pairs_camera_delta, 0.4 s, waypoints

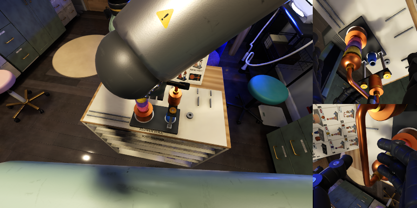R 2 -77 454, 11 -9 99, -15 98 11, 37, tips 0 -28 145, 23 27 147, 0 26 147, -23 27 147. L -97 -179 488, 0 53 85, 76 -56 35, 126, tips 0 76 144, 23 -74 147, 0 -74 147, -23 -74 147. Base. Head 3 58. Camera 1516, 0 -53 -85

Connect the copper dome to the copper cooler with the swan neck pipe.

R: position x=+0 y=-6 z=-20 rotation rx=-17.4 ry=-2.7 rz=+1.7 grip=+9 thumb thumb_x=+0 thumb_y=-5 thumb_z=+0 index index_x=+0 index_y=+5 index_z=+0 middle middle_x=+0 middle_y=+6 middle_z=+0 ring ring_x=+0 ring_y=+5 ring_z=+0 | L: position x=+2 y=+0 z=+0 rotation rx=+0.0 ry=-0.6 rz=+0.1 thumb thumb_x=+0 thumb_y=+0 thumb_z=+0 index index_x=+0 index_y=+0 index_z=+0 middle middle_x=+0 middle_y=+1 middle_z=+0 ring ring_x=+0 ring_y=+0 ring_z=+0 | base forward=+0 left=+0 turn_left=+0.0
